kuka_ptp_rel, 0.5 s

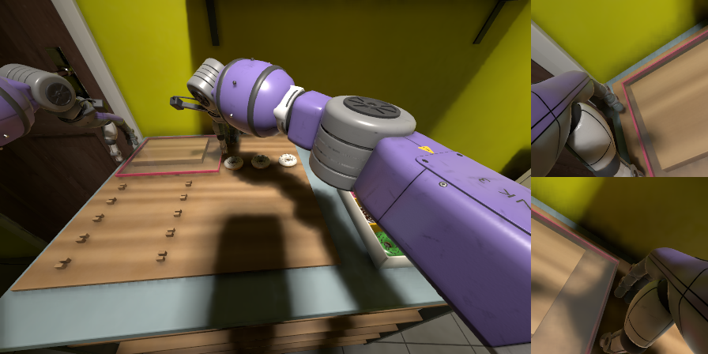R joints 129 -7 -85 44 -123 74 -121, 716 83 40, 0 0 -100, 100 -8 0, 49, tips 15 15 124, 21 79 125, 4 79 125, -12 80 122. L joints 137 51 -101 64 83 -55 22, 709 383 42, 0 0 -100, -99 -10 0, 79, tips 15 0 125, 24 -94 126, 6 -94 125, -10 -40 66. Torso joints 235. Base. Camera 220 -6 325, 76 -5 -65, -7 -100 0

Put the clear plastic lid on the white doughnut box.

R: PTP_REL {A1 -0.87, A2 0.15, A3 -0.53, A4 0.37, A5 -0.49, A6 -0.68, A7 0.66}
R: GRIP(49.7)
L: PTP_REL {A1 -1.21, A2 -0.06, A3 0.07, A4 -0.14, A5 -0.42, A6 1.11, A7 0.25}
L: GRIP(79.5)
